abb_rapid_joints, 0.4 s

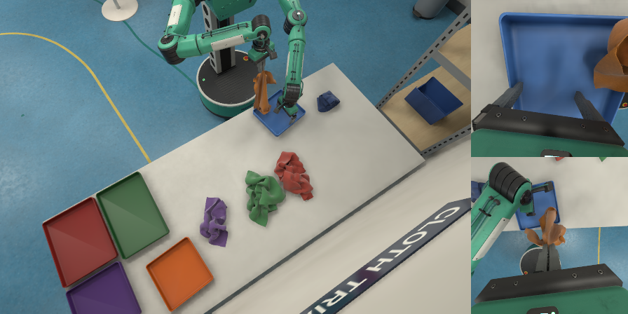R joints 98 38 -79 99 93 -100 54, 602 -171 1079, 12 1 -99, 13 -99 0, 2. L joints 79 -14 -92 25 84 -80 -50, 743 -84 797, 0 -1 -100, -100 -1 0, 108. Torso joints 586. Base. Camera 1210 -664 2015, -31 17 -94, 52 85 -1
T_ROB_R: MoveAbsJ [97.8,38.1,-79.3,99.3,92.5,-100.1,53.9], vmax, fine, tool0;
T_ROB_R: g_MoveTo 1.7;
T_ROB_L: MoveAbsJ [78.6,-13.8,-91.7,25.1,84.4,-79.9,-50.0], vmax, fine, tool0;
T_ROB_L: g_MoveTo 107.7;
Set_torso [585.7];
Set_base [0.0,0.0,0.0];

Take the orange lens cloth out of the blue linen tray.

T_ROB_R: MoveAbsJ [98.1,37.9,-79.1,98.7,92.7,-100.4,53.5], vmax, fine, tool0;
T_ROB_R: g_MoveTo 0.0;
T_ROB_L: MoveAbsJ [77.3,-12.5,-93.4,28.0,82.0,-75.6,-47.6], vmax, fine, tool0;
T_ROB_L: g_MoveTo 107.9;
Set_torso [584.5];
